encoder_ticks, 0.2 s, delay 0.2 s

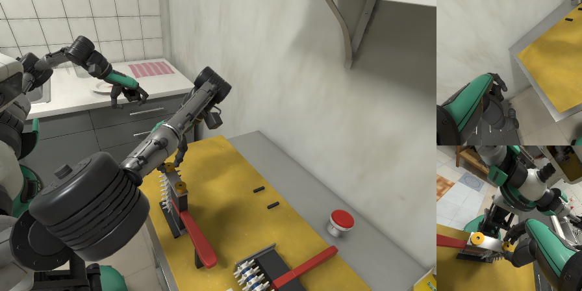R joints 138 29 -117 78 156 -110 -115, 431 -126 217, 0 0 -100, -96 28 0, 16, tips 10 31 124, 24 62 125, 5 63 125, -10 43 56, -22 42 51. L joints 127 74 -83 131 87 -90 57, 417 218 210, 0 0 -100, -100 0 0, 28, tips 16 -17 107, 16 -77 107, 6 -44 74, -10 -40 66, -22 -39 60. Torso joints 213. Base. Camera 298 -565 613, 42 69 -59, 87 -49 6
3617,2376,721,2937,3826,795,737,16,10,31,124,24,62,125,5,63,125,-10,43,56,-22,42,51,3494,2891,1105,3543,3037,1022,2698,28,16,-17,107,16,-77,107,6,-44,74,-10,-40,66,-22,-39,60,213,0,0,2048

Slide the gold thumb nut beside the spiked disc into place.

3618,2381,719,2939,3833,810,760,1,21,65,109,20,43,118,6,46,118,-10,43,56,-21,41,51,3493,2892,1105,3542,3037,1023,2696,28,16,-18,107,16,-76,108,6,-44,74,-10,-40,65,-21,-39,60,213,0,0,2048
